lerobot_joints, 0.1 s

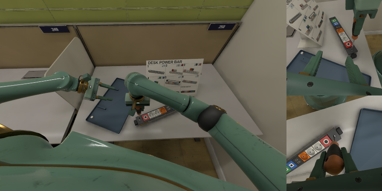R joints 60 -8 -77 87 100 -130 -64, 348 112 953, 2 0 -100, -28 96 0, 33. L joints -10 83 -13 118 137 -38 -86, 374 278 999, 34 -75 -57, -94 -19 -30, 55. Torso joints 399. Base. Head 16 54. Camera 116 20 1426, 56 16 -81, 27 -96 0
{"right_j1.pos": 59.8, "right_j2.pos": -7.9, "right_j3.pos": -76.9, "right_j4.pos": 86.9, "right_j5.pos": 99.5, "right_j6.pos": -129.7, "right_j7.pos": -63.6, "right_grip.pos": 30, "left_j1.pos": -10.3, "left_j2.pos": 83.5, "left_j3.pos": -13.4, "left_j4.pos": 118.3, "left_j5.pos": 137.4, "left_j6.pos": -37.9, "left_j7.pos": -85.5, "left_grip.pos": 50, "t1.pos": 399.1, "forward.pos": 0.0, "left.pos": 0.0, "turn_left.pos": 0.0, "pan.pos": 15.8, "tilt.pos": 54.4}

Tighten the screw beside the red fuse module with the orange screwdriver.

{"right_j1.pos": 61.3, "right_j2.pos": -7.6, "right_j3.pos": -78.7, "right_j4.pos": 86.7, "right_j5.pos": 100.2, "right_j6.pos": -127.8, "right_j7.pos": -35.3, "right_grip.pos": 21, "left_j1.pos": -10.3, "left_j2.pos": 83.6, "left_j3.pos": -13.2, "left_j4.pos": 118.4, "left_j5.pos": 137.6, "left_j6.pos": -37.8, "left_j7.pos": -85.5, "left_grip.pos": 50, "t1.pos": 398.2, "forward.pos": 0.0, "left.pos": 0.0, "turn_left.pos": 0.0, "pan.pos": 15.8, "tilt.pos": 54.4}
